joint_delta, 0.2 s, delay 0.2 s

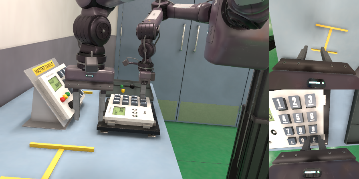R joints 93 28 -114 116 -68 -7 -15, 367 -86 71, 0 0 -100, 18 -98 0, 25. L joints 115 69 -125 103 -77 6 -133, 445 383 150, 0 0 -100, 97 26 0, 46. Torso joints 774. Base. Camera 263 893 378, 14 -95 -27, -98 -17 9

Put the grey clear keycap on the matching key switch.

R500501499501500499500515 L500501500501500500500500 B500500500
